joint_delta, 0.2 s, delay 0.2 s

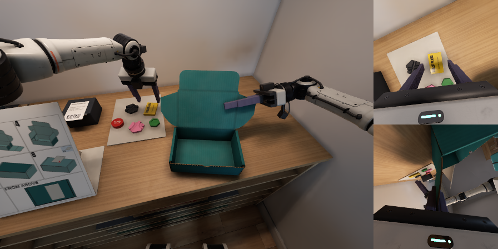R joints 72 44 -84 58 -18 79 111, 543 -145 153, -7 97 -22, -86 5 51, 3. L joints 97 19 -113 54 -80 64 32, 673 177 76, 26 -2 -97, -6 -100 0, 79. Torso joints 330. Base. Head 0 49. Camera 148 0 497, 66 0 -75, 0 -100 0

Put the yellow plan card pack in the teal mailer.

R500501500501500499500498 L448487493469485459493500 B500500500
